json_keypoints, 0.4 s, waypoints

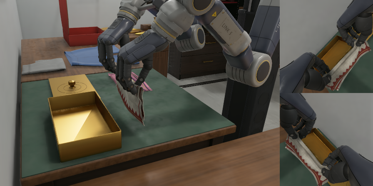R 530 35 131, -2 7 -100, 98 20 -1, 0, tips 16 43 123, 21 56 125, 4 55 125, -12 50 122, -28 53 109. L 544 171 132, -3 -7 -100, -91 40 0, 0, tips 16 -43 122, 21 -57 125, 5 -55 125, -13 -52 122, -28 -53 109. Base. Camera 804 659 359, -45 -80 -41, -88 48 1
{"right": {"points": [532.1, 26.0, 250.4, 519.8, 32.7, 130.8, 539.4, 36.8, 130.7], "thumb": [15.7, 42.7, 122.9], "index": [21.0, 55.9, 125.4], "middle": [4.1, 55.3, 124.6], "ring": [-12.3, 50.3, 121.8], "little": [-27.5, 52.7, 109.0]}, "left": {"points": [548.1, 179.3, 251.4, 534.9, 175.2, 131.8, 553.2, 167.1, 131.7], "thumb": [16.3, -43.2, 122.3], "index": [21.4, -56.7, 125.4], "middle": [4.5, -55.5, 124.8], "ring": [-12.7, -51.5, 121.6], "little": [-27.7, -53.2, 109.0]}, "base": [0.0, 0.0, 0.000]}

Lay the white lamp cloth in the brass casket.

{"right": {"points": [590.5, 21.3, 249.2, 578.4, 27.6, 129.6, 598.0, 31.7, 129.5], "thumb": [15.7, 48.7, 120.9], "index": [20.6, 51.0, 123.4], "middle": [4.1, 53.2, 124.6], "ring": [-12.3, 50.2, 121.8], "little": [-27.4, 52.7, 109.0]}, "left": {"points": [608.8, 171.0, 249.8, 596.3, 167.0, 130.1, 614.6, 158.9, 130.2], "thumb": [16.2, -48.2, 121.3], "index": [20.9, -51.3, 123.6], "middle": [4.6, -54.9, 124.6], "little": [-27.4, -54.0, 109.0]}, "base": [0.0, -0.1, 0.000]}
